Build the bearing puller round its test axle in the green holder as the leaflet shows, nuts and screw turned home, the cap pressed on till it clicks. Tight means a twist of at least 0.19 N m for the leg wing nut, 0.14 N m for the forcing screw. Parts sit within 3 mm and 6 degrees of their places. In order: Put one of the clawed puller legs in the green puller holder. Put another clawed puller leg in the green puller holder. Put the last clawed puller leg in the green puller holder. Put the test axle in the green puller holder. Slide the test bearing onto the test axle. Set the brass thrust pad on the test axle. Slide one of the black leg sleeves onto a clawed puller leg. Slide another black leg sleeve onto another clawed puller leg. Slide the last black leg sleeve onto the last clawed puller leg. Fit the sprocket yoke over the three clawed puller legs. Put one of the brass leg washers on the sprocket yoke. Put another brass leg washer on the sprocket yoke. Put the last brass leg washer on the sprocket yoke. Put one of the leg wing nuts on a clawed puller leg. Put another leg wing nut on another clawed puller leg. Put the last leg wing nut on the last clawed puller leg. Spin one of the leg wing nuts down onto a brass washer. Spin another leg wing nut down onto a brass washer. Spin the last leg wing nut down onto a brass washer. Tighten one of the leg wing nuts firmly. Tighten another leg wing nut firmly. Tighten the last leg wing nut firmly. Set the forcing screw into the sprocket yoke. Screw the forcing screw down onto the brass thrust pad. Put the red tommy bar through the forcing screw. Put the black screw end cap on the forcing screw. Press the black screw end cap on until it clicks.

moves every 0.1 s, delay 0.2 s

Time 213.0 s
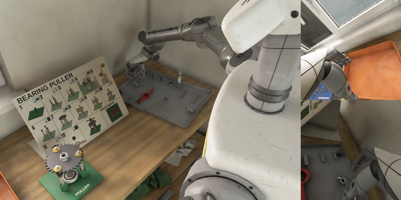C539 R481701537500600499401500489018t516527622i518575623m506547580r489543571e556610485 L389628306500600499595500468104t509510633i525388635m506387635r489387631e446625229

R500499499
hold
R501502499
R501509498
R500516497
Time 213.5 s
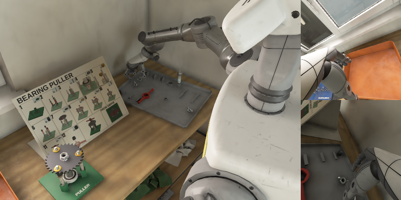C539 R481701537500600500401500490018t516527622i518575623m506547580r489543571e556610484 L389628305500600499595500468104t509510633i525388635m506387635r489387631e446625229

R500519497
R500518498
R501514499
R501507499
R501502498
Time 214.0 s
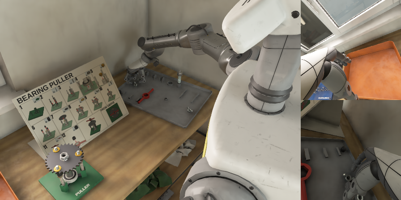C539 R481711537500600500401500490018t516527622i518575623m506547580r489543571e551618482 L389628305500600499595500468104t509510633i525388635m506387635r489387631e446625229

hold
hold
Ri499500501
Rt501503500i500498501
Rt501505500i500496501
Rt501505500i501496500
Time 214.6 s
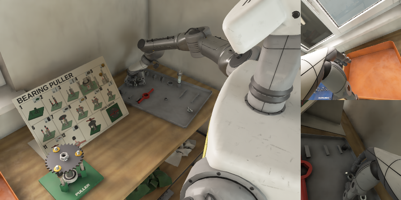C539 R480712537500600500401500490017t516527622i517574623m506547580r489543571e551619482 L389628305500600499595500468104t509510633i525388635m506387635r489387631e446625229

Rt501505500i501495500
Rt501505500i501495500
Rt501505500
Rt501505500i500496501
Rt501505500i500496501
